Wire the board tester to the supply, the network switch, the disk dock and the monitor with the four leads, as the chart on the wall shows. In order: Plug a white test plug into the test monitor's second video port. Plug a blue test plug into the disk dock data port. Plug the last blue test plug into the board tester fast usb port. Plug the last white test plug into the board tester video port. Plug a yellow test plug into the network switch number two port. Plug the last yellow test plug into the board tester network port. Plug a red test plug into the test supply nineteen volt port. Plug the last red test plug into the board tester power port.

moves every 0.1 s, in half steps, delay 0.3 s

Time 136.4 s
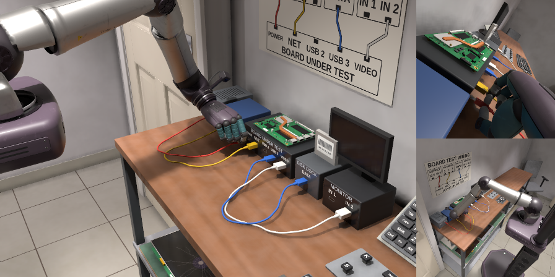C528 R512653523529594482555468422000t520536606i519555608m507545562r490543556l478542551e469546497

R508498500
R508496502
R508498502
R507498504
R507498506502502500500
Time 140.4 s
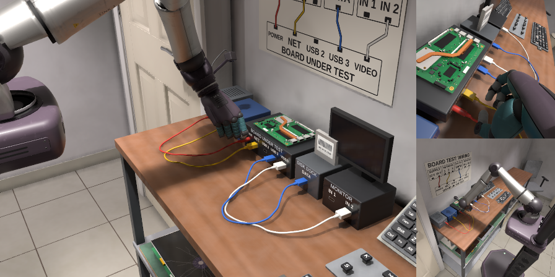C528 R511644518520596521551508414008t518530607i518564608m506543574r490541563l478540558e476525474

Rr500499501
hold
R499500496504500501500r500499501
hold
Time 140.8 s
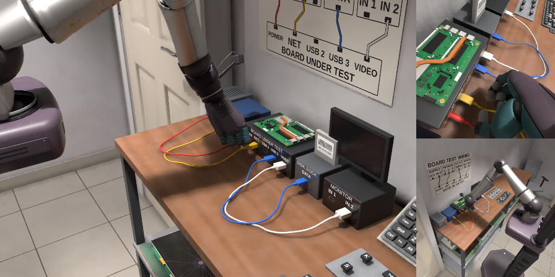C528 R513645514517591538547526416008t518530607i518564608m506543574r490541565l479539560e478522464

hold
hold
R506514501504502503500t500505500i501495500
R515528507505502503500t500505498i501495498m500500499r500500499l500500499
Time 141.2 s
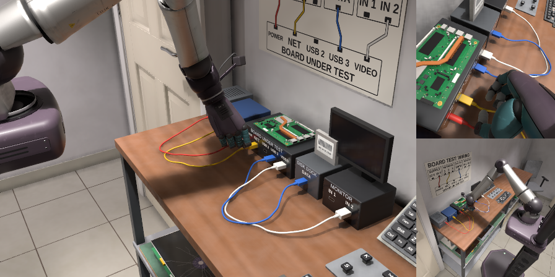C528 R513645514517590541546529416008t518530607i518564608m506543574r490540566l479539560e479522462

R520540510507504504500t499504500i500496500m500500501r500501500l500501500
R520540510507502504500t500506497i501494497m500500499r500500499l500500499
R515536507505502503500t500501501i500499501m500500501r500500501l500500501
R509528504t501504497i501494497m500501499r500500499l500500499
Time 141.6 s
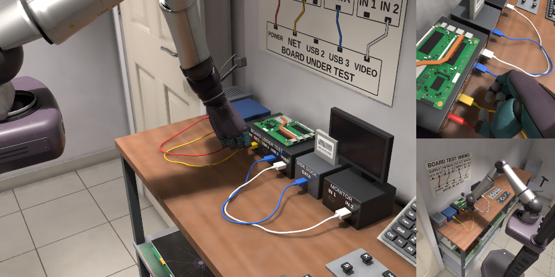C528 R513647514516589542546531417003t518533607i518561608m506543574r490540566l479539560e480523462

R507518506t500498501i500502501m500501501r500500501l501500500
R507510507i499502501
R509504508m500500501
R511500506
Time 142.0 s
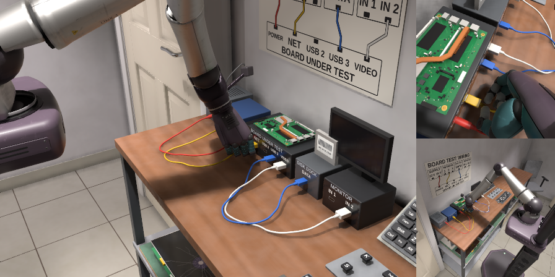C528 R516652516515588544544534417000t518537606i519557607m506543574r490540566l478539559e482529463

R513498507t500499501
R515496507
Rt501498501
hold
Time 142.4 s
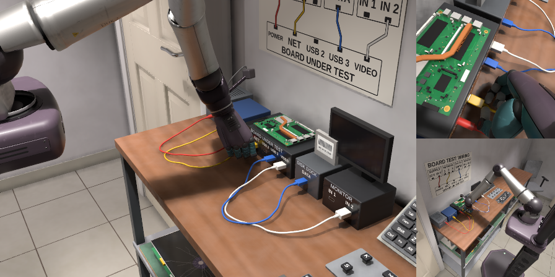C528 R517654517515588544544534417000t517536606i518558607m506544574r490540566l479539559e482531463

Ri500500501
R511496508
hold
Rt500501500i500499501
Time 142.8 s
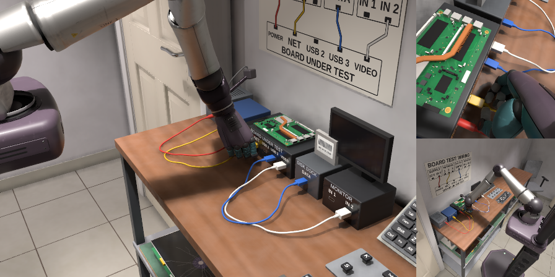C528 R517654517515588544543534417001t517535606i518559607m506544574r490540566l479539559e482531463

Rt500495500i499506501
R507496506t500492500i499510501
R504496501i499511501
R499484494i499510501
R493470484i499505501
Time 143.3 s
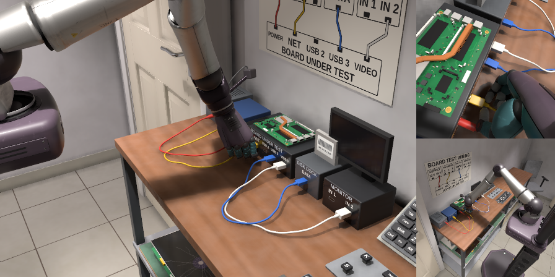C528 R517654517515588544543535417005t518532607i518561607m506544574r490540566l479539559e482531463

R476448477496500497500i500498500
R464430466491500494500
R450418453485500493500
R439410440481500492500
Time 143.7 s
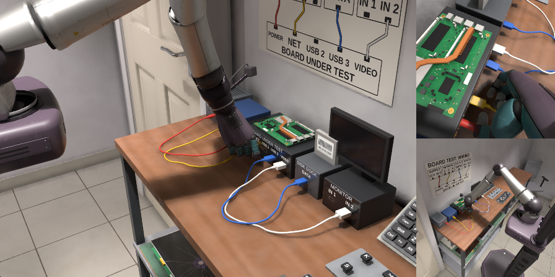C528 R517652517515588545544534417016t518527607i517572608m506544574r490540566l479539559e482530463

R427412430479498492500
R418416424479498494500
R413424419479498494500
R411430414478498496500
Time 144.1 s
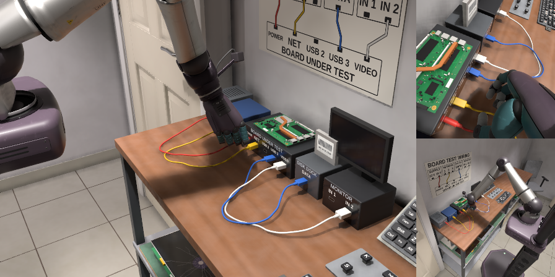C528 R510640510519590538545527415015t518526607i517568608m506544574r490540566l479539559e477518461

R414434413480498496500
R416434411480498498500
R414436411480498498500
R414438411480498498500
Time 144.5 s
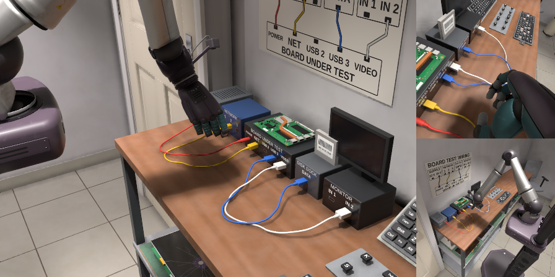C528 R497628498521593529547516413015t518526607i517568608m506544574r490540566l479539559e469504459

R420444420482498498500
R432452433486500499500e446452477
R447460448490500500500e455462479
R461470459492500500500e465472483
